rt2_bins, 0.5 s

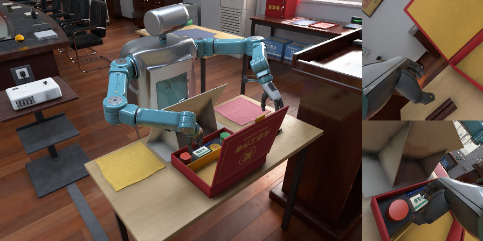R 481 -139 101, 0 -2 -100, -44 90 -1, 59, tips 16 9 125, 21 83 125, 4 83 125. L 603 217 194, -1 0 -100, -100 7 1, 57, tips 15 -11 124, 21 -82 125, 4 -83 125. Base. Camera 1229 -755 854, -68 50 -53, 61 79 -5

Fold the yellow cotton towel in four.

0 143 154 143 129 129 73 102 128 128 128 128 128 128 128 128 128 136 131 127 128 128 137 105 128 128 128 128 128 128 128 128 128 128 128 128
